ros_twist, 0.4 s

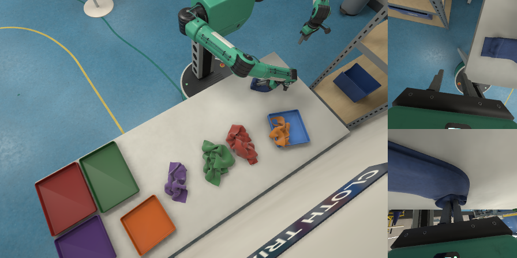R 476 50 810, -54 -46 -71, 65 -76 0, 6. L 419 405 942, 0 0 -100, 0 -100 0, 44. Base. Camera 919 -716 2015, -31 17 -94, 52 85 -1

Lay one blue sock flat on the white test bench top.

right_twist: {linear: {x: 0.000, y: 0.000, z: 0.001}, angular: {x: -0.01, y: 0.01, z: 0.00}}
right_gripper: {position: 0.012}
left_twist: {linear: {x: 0.000, y: 0.000, z: 0.000}, angular: {x: 0.00, y: 0.00, z: 0.00}}
left_gripper: {position: 0.044}
cmd_vel: {linear: {x: 0.000, y: 0.000}, angular: {z: 0.000}}
